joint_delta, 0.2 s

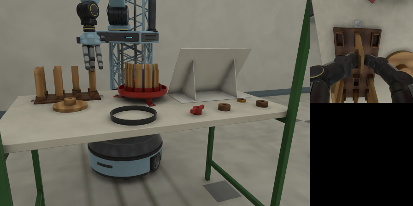R joints -25 34 -10 125 22 20 -49, 574 163 899, 4 5 -100, 71 70 7, 4, tips 0 -16 175, 30 119 162, 0 11 178, -30 120 162. Torso joints 554. Base. Camera 1555 971 1063, -87 -40 -28, -42 91 2

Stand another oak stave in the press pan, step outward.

R473466469501494537508496t500510495i500492506m500484493r500492506 T501 B500500500
